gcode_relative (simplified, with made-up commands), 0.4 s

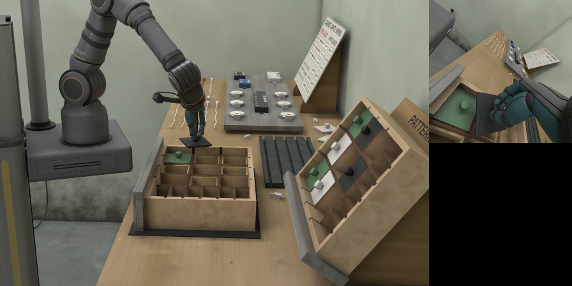R 327 -203 122, 2 3 -100, 59 81 3, 10, tips 12 27 104, 18 50 104, 3 49 106. Base. Camera -85 -1601 593, 30 90 -32, 95 -31 1

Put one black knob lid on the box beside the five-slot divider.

G91 G1 X-10.4 Y-67.4 Z-0.1 A0.0 B0.2 C-7.9 S0.0
M100 (thumb) 0.5 0.1 0.0
